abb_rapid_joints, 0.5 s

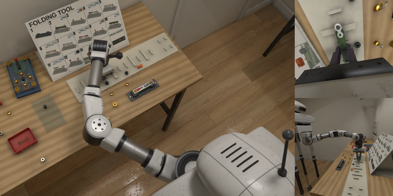R joints -40 100 98 77 78 84 -127, 847 24 873, 0 0 -100, -100 -4 0, 21. Torso joints 584. Base. Camera 193 325 2143, 32 -30 -90, -52 -85 10
MoveAbsJ [-40.2,100.5,98.4,76.7,77.8,84.4,-127.4], vmax, fine, tool0;
g_MoveTo 21.0;
Set_torso [584.0];
Set_base [0.0,0.0,0.0];

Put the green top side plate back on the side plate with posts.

MoveAbsJ [-40.5,101.6,96.0,76.8,77.3,87.0,-127.6], vmax, fine, tool0;
g_MoveTo 16.2;
Set_base [0.0,0.1,0.0];
